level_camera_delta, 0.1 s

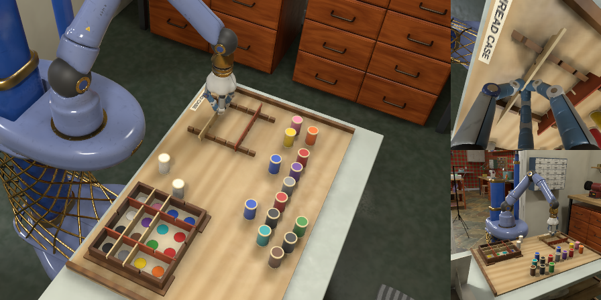R 49 1125 1155, 0 100 0, 90 0 -43, 0, tips 0 -11 146, 4 4 145, -6 4 145. Base. Camera 1172, 4 75 66, 100 -6 0

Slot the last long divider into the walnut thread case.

R500489500500500500530t500525484i472482473m530483474 B500500500
